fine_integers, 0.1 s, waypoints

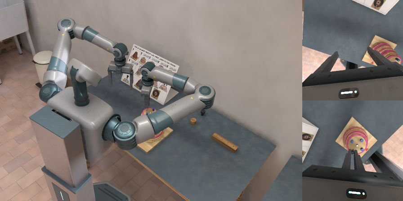R 453 -104 226, 0 0 -100, -93 -37 0, 11. L 484 114 248, 0 0 -100, 36 -93 0, 120. Base. Camera -625 -791 1410, 64 39 -67, 55 -83 4
45281,-10393,22624,-25981,17646,-51,1134,48415,11392,24812,-30873,-5793,43,11952,0,0,0

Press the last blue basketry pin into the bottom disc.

45013,-10306,22029,-25983,17647,-52,33,48408,11416,24797,-30894,-5761,51,11952,-76,3,1
